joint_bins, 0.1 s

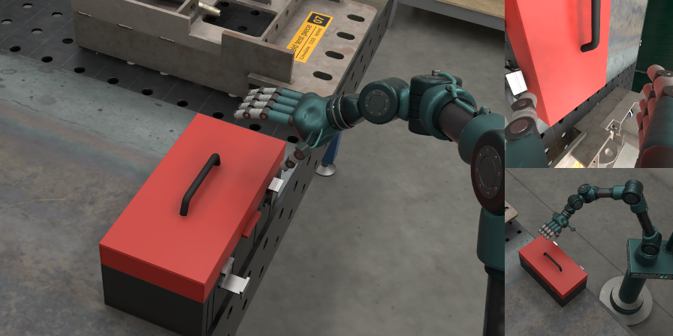R joints 104 22 98 -46 20 -27, 93 -650 262, 56 -56 -61, 43 -43 79, 126, tips 0 -76 145, 35 74 147, 12 74 147, -12 74 147, -35 74 147. Camera 584 233 1120, -34 -64 -69, -92 39 9

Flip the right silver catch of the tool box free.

127 129 130 129 126 126 255 128 128 128 128 128 128 128 128 128 128 128 128 128 128 128
